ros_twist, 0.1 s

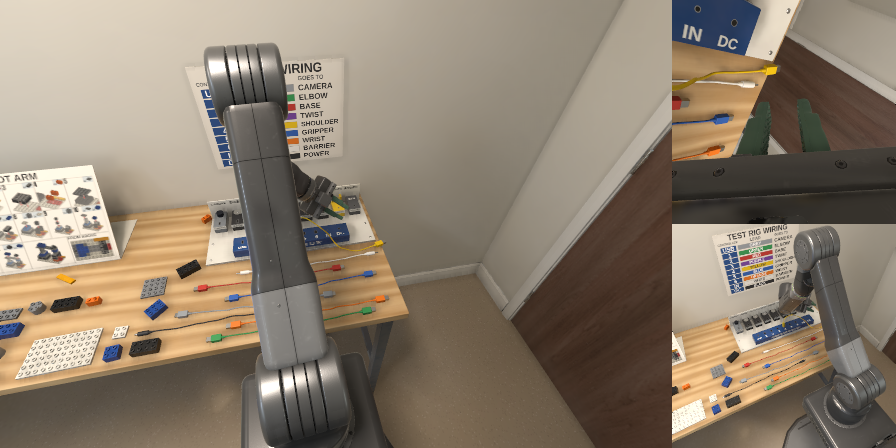R 566 -172 157, -1 -72 -69, 51 -60 62, 25. Base. Head -12 44. Camera -88 -17 755, 70 -15 -70, -21 -98 0

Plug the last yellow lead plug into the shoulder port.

twist: {linear: {x: -0.024, y: -0.117, z: -0.025}, angular: {x: -0.02, y: 0.93, z: 0.95}}
gripper: {position: 0.025}
cmd_vel: {linear: {x: 0.000, y: 0.000}, angular: {z: 0.00}}
head: {pan: 0.00, tilt: 0.00}
